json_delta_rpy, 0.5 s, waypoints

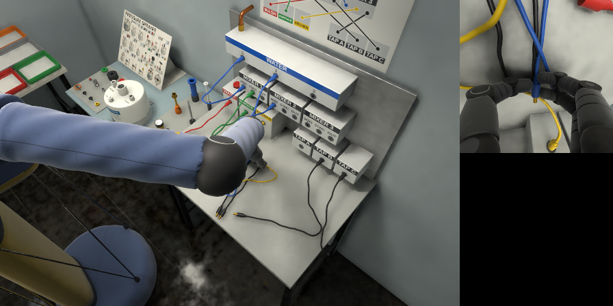R 799 -351 814, 24 25 -94, -22 96 20, 8, tips 0 -17 159, 15 11 160, -15 16 160. Base. Camera 254 -969 1961, 35 49 -80, 76 -64 -6

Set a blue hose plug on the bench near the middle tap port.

{"arm": {"position": {"x": 0.1, "y": -0.3, "z": 10.0}, "grip": 0.00, "thumb": {"thumb_x": 0.0, "thumb_y": 5.5, "thumb_z": -2.8}, "index": {"index_x": 0.0, "index_y": -5.7, "index_z": -3.0}, "middle": {"middle_x": 0.0, "middle_y": -4.2, "middle_z": -1.7}}}
